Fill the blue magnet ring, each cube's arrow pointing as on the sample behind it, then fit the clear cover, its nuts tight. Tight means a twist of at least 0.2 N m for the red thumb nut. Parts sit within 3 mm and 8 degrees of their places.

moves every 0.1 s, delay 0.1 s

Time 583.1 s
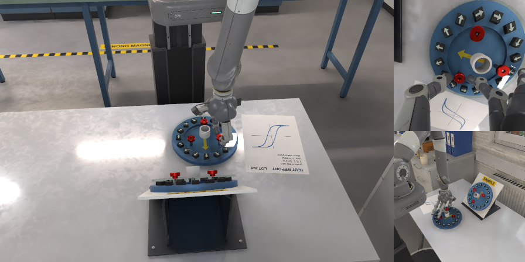C543 R518702457502600500468501595033t500471676i530624657m500527678r470624657e530536458

Rt500505500m500495500
Rm500495500
Rm500496499
Rt500509497i500495504m500486495r500496504
Rt500515495i500493506m500477491r500493506
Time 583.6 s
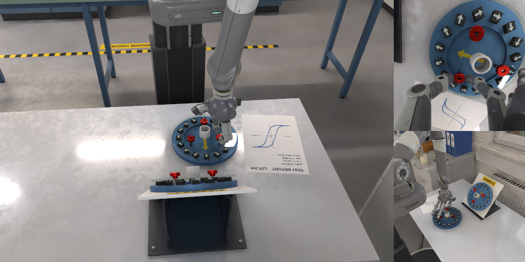C543 R518702457502600500469501595024t500475676i530624657m500523678r470624657e530536458

R500500500500503500500i500492506m500477491r500493506
R500500500500518500500t500514495i500492506m500479492r500492506
R500500500500534500500t500512496i500492506m500481493r500492506
R500499500500541500500t500511496i500492505m500483494r500492506
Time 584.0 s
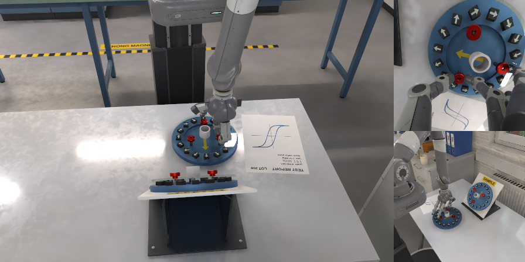C543 R518702457502600500480501598020t500477675i530616663m500521677r470617663e529536457

R500499499500542500500t500510496i500492505m500484494r500492505
R500500499500541500500t500509497i500492505m500485495r500492505e488499494
R500499500500541500500i500492505m500486495r500492505e489499495
R500499500500541500500i500492504r500492505e490499496
